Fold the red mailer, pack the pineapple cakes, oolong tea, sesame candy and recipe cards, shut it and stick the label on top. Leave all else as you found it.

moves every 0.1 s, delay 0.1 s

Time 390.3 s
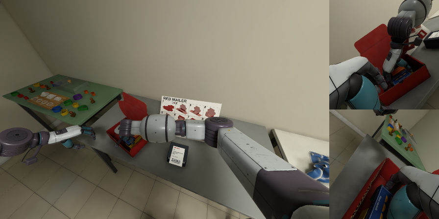C542 R432671366512598516420500560100t521495653i530615655m506616654e560600327 L390638337516597520437526426043t521473653i530410655m506411654e328531222 E500542

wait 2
R500499500t500513502i499490501m501495500
R500498500t500506501i500496500m500498500
R500495500t500499500i500501500m499500500
R499491499m500501500
R499486498i500501500m500501500
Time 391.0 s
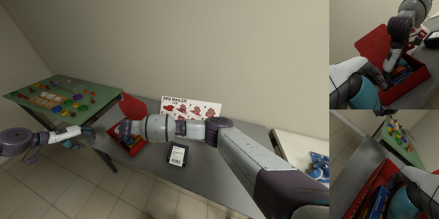C542 R432670366512598516420500560103t522493653i530617655m505616654e560600327 L391638337516597520437526426043t521473653i530410655m506411654e328531222 E500542

R499483498t500500501i500501500m500501500
R499479497t500499500i500502500m500502500
R499476496t500495499i500507500m500507500
R501475495499501501500t500494498i500506501m500511500e503488506
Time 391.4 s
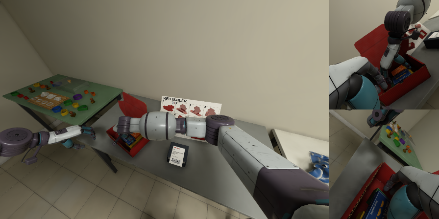C542 R431662365512598516420500559106t521493653i530619655m506618654e561597329 L391638337516597520437526426043t521473653i530410655m506411654e328531222 E500542

R504476495499502502500i500505500m500511500
R507477493498504503500i500506499
R510479491497505504500
R512481489497506505500
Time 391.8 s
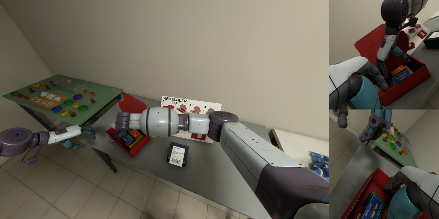C542 R433653363509598515421498562119t521487652i530623655m506630654e564594330 L391638337517597520438526426043t521473653i530410655m506411654e328531222 E500542

R516483488497507506500
R517484485497508507500
R518484485496508507500e524505493
R519485482495509509500
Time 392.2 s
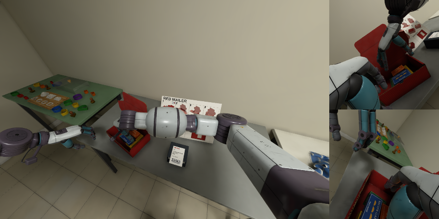C542 R439645356501600510429494570119t521487652i530628654m506630654e574597326 L391638337517597520438526426043t521473653i530410655m506411654e328531222 E500542

R521484481495511510500
R523486479494512511500
R524486480494512511500
R524487479494513511500e529515480
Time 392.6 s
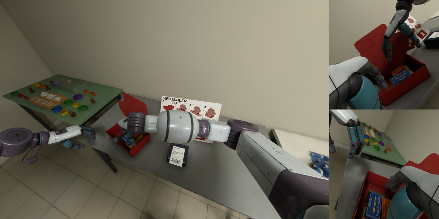C542 R446639349488599504440490580119t521487652i530628654m506630654e584602322 L391638337517597520438526426043t521473653i530410655m506411654e328531222 E500542

R523488477494513512500
R523487476494513512500
R524488477494513512500
R525486477494513511500e526515476
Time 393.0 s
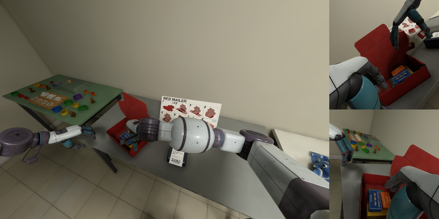C542 R455634340472596500458488590119t521487652i530628654m506630654e596609312 L391639338517597520437526426043t521473653i530410655m506411654e328532222 E500542

R523487478494512511500
R514492486496507507500
R505498495
hold
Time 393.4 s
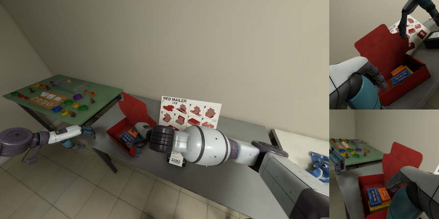C542 R463628332457590498474490596119t521487652i530628654m506630654e605615303 L390638338516597520437526426043t521473653i530410655m506411654e328531222 E500542

hold
hold
hold
hold
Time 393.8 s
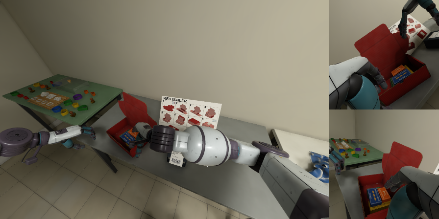C542 R463628332458591498474490596119t521487652i530628654m506630654e605614303 L391638337516597519437526426043t521473653i530410655m506411654e328531222 E500542

hold
hold
hold
hold
